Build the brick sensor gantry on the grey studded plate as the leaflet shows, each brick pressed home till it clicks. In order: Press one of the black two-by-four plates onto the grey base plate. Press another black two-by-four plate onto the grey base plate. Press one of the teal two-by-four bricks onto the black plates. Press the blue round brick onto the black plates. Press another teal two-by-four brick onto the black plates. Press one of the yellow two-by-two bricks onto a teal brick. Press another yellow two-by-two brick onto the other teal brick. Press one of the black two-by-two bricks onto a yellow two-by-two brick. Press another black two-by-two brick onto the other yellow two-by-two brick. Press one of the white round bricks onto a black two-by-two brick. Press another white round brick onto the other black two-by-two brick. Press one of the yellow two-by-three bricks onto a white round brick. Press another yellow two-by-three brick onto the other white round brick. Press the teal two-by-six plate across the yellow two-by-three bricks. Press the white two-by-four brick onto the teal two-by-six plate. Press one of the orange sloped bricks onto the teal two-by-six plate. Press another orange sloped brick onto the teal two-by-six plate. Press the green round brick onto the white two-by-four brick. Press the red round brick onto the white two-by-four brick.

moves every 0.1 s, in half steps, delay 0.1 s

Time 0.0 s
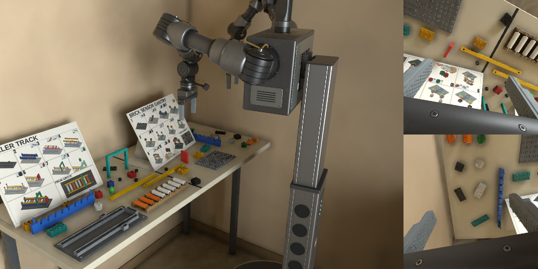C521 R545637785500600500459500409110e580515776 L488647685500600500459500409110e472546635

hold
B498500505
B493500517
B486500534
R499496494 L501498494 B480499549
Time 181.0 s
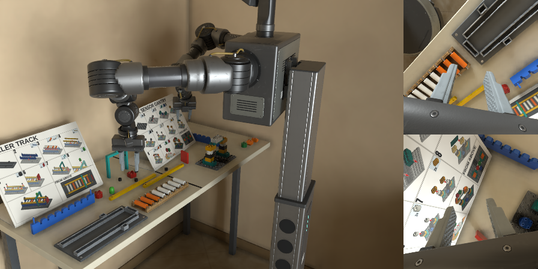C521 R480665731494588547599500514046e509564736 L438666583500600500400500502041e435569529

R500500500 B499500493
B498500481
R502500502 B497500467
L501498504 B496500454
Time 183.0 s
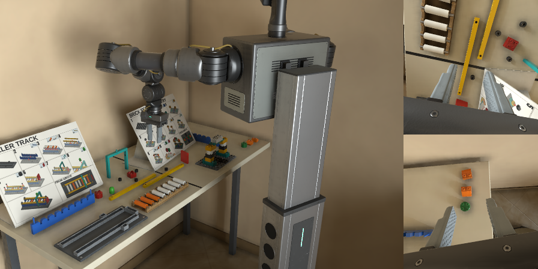C521 R570665755521588542590500457046e597564743 L453666654500600500418500557041e421569611

hold
hold
hold
hold
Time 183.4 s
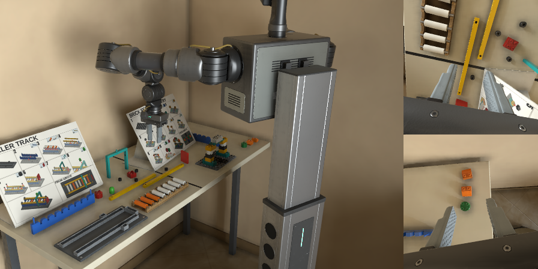C521 R570665755520588542590500457046e596564743 L453666654500600500418500557041e421569611

R505516513
R512536529
R519560545
R522574553
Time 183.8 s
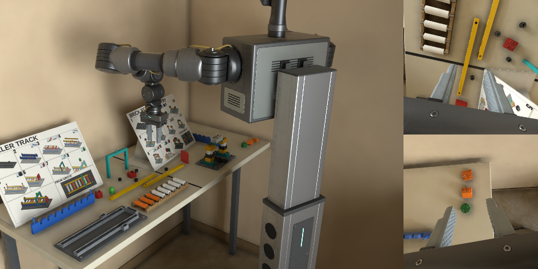C521 R571670758521588542590499457046e599569744 L453666653500600500418500557041e421569611

R523584558e532574503
R522586560e539584500
R526588562e536584495
R526588562502502502500e522576490
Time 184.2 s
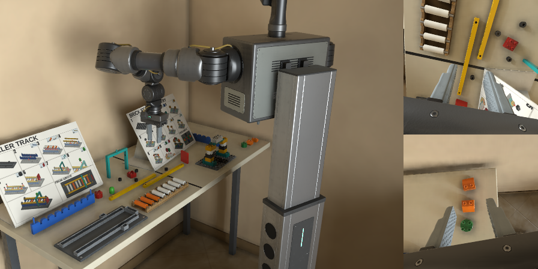C521 R575686770521588542590499457046e604584744 L453666654500600500418500557041e421569611

R523582556e517572487
R517572546e509564486
R512556531
R507540518
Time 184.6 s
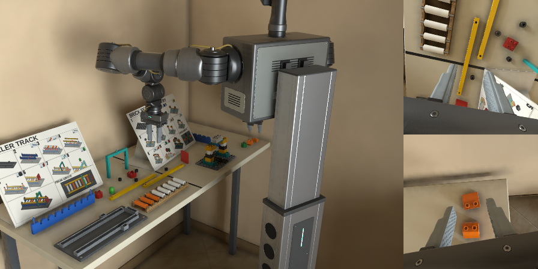C521 R579700779521588542590499455046e606594742 L453666654500600500418500557041e421569611

R503520507
R502508502
hold
hold
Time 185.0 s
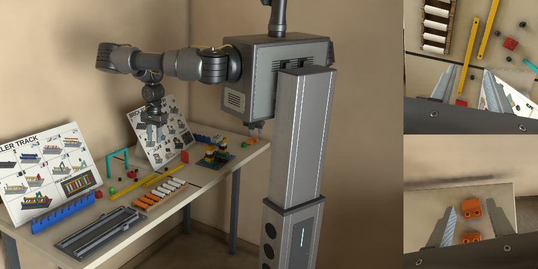C521 R580706782521588542590500456046e606598740 L453666654500600500418500557041e421569611

hold
R498518500
R498536500
R498540500
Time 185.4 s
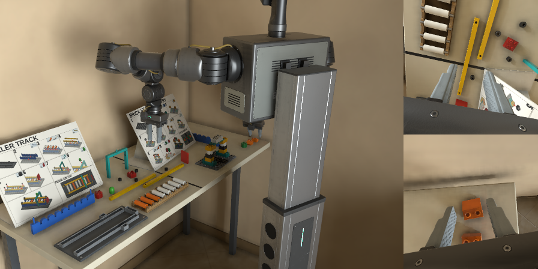C521 R580708782520588542590500456046e605599740 L453666654500600500418500557041e421569611

R498528502
R500514500500500498500
hold
R498498500500500500500
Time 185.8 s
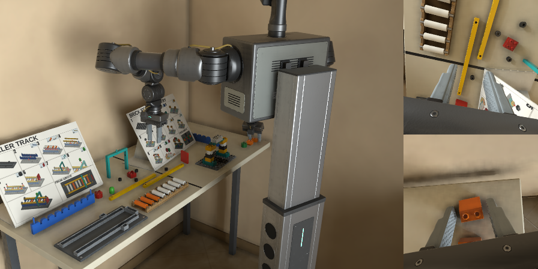C521 R580713782521588542590500456046e603604737 L453666654500600500418500557041e421569611

hold
R500500500
R500500500500500500460
R500500500500500500460
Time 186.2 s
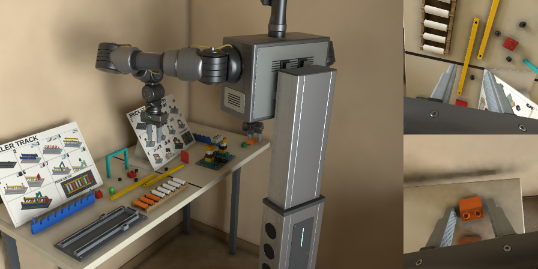C521 R580713782521588542590500456044e603604737 L453666654500600500418500557041e421569611

R500500500500500500460
R500500498500500500469
hold
hold
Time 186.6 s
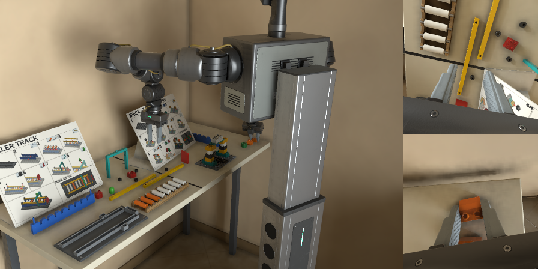C521 R580713781521588542590500456031e603604737 L453666654500600500418500557041e421569611

R496486497
R492464488
R479444473500502500500
R463440454
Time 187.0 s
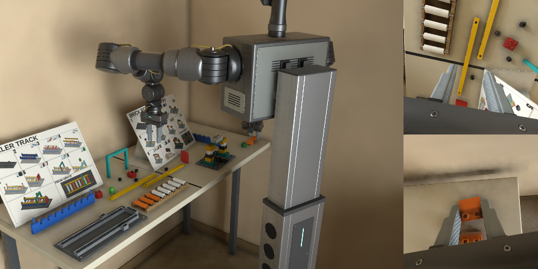C521 R578707779521588542590500456031e604600739 L453666654500600500418500557041e421569611

R445440438500504500500
R437444428500504500500e455474499
R432446425500506498500e442474494
R432450423498506498500e431478488
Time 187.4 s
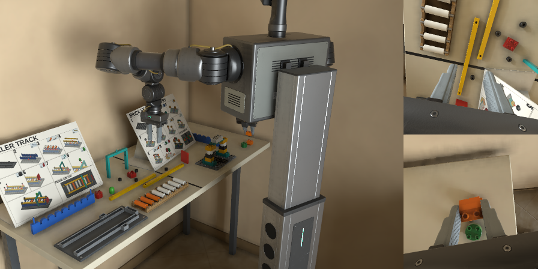C521 R568697768521588542589501454031e600595740 L453666654500600500418500557041e421569611

R430454422498506498500e416472481
R429458420500506500500e399458473
R427462418500506500500e393450466
R427466418500506500500e396454458
